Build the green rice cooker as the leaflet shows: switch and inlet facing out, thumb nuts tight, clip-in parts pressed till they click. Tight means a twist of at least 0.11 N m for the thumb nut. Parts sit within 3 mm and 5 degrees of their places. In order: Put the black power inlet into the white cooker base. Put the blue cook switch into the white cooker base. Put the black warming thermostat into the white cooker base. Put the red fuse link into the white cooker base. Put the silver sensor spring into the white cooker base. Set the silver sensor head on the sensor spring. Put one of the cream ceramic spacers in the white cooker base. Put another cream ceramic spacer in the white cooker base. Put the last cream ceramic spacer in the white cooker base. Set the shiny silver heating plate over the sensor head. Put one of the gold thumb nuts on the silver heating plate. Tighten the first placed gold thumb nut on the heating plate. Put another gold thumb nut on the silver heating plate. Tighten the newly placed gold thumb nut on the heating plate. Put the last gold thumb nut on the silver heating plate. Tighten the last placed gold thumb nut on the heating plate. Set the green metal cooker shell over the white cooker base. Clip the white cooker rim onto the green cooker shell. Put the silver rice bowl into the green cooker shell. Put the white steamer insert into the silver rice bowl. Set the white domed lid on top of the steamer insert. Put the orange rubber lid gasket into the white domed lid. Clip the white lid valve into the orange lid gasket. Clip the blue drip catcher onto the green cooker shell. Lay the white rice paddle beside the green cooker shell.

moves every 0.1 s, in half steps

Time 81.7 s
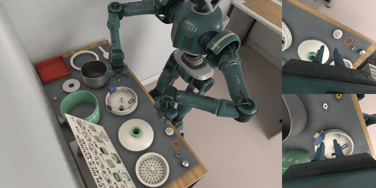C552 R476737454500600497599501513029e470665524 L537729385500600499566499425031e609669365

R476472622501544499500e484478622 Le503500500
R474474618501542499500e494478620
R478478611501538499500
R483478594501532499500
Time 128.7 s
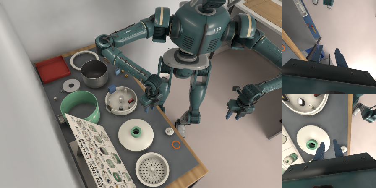C552 R517730402499600497584503554028e461664450 L629729391500600500600500492040e695674427

R382496527495542509500
R375496528493544507500
R372496528493546507500
R374496530492546506500
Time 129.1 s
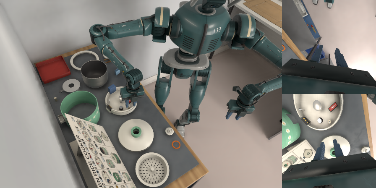C552 R492729407492599494597509524028e453663470 L629729391500600500600500492040e695674427

R372494528490546507500
R371494530490546507500
R371494527490546507500
R371494527489546506500
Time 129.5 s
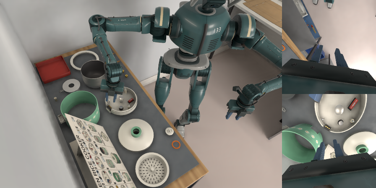C552 R465728414485598491599514491028e450662489 L629729391500600500600500492040e695674427

R372492528487544505500
R372490528487544505500
R374492527487544505500e504502542
R374498527487546505500e504506534 Le499504501
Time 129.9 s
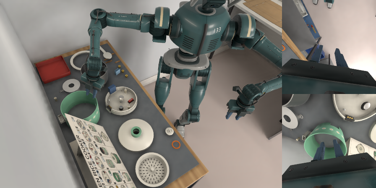C552 R438726420478597488590515458028e450661500 L629729391500600500600500492040e695674427

R372500528485546505500
R374498527483544503500
R372502531485544505500
R374506527483542503500
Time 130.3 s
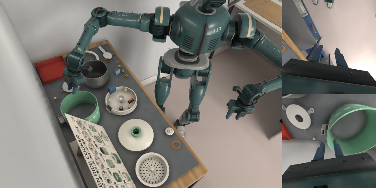C552 R412726426472595486571510430028e451662504 L629729391500600500600500492040e694674428

R383534522484538502500
R397564519486534503500
R411582516487530502500
R426584515489526503500
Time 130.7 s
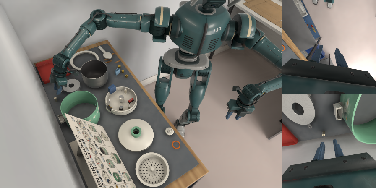C552 R389737431467593484551503414028e450662497 L629729391500600500600500492040e695674428

R449574510492518503500
R470562505496510502500
R489538500
R497516500
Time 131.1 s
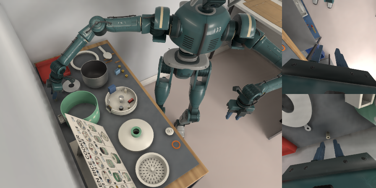C552 R381749433465592484542500409028e450665487 L629729391500600500600500492040e695674428

hold
hold
R503512500
R504524501
